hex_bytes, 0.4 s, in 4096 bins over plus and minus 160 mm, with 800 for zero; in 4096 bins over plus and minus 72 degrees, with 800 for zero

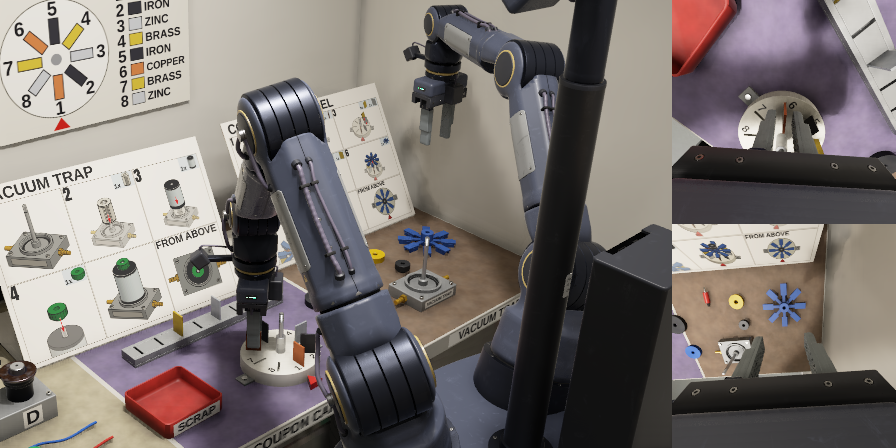R 229 689 1780, 0 100 0, 71 0 70, 50. L -92 878 1328, 1 100 0, 2 0 100, 20. Base. Camera 930, 2 45 89, 100 -5 0

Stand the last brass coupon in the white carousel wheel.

7FC8017FE8008008008C78638286CE8057FF847D1F800800800
